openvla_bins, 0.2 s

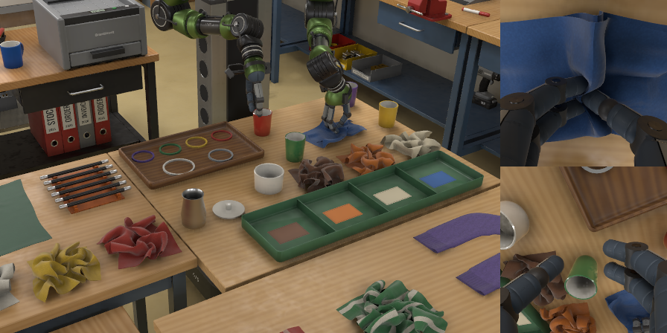R 21 -169 1962, 7 93 37, -19 -35 92, 36, tips 0 -27 145, 12 26 147, -12 26 146. L 277 -126 2171, -1 86 51, 87 -24 43, 0, tips 0 8 144, 12 -5 145, -12 -4 146. Base. Camera 1003, 1 -86 -50

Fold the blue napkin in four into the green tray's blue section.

128 128 128 128 128 128 72 128 128 128 128 128 128 128 128 128 128 129 129 128 128 128 1 128 128 128 128 128 128 128 128 128 128 128 128
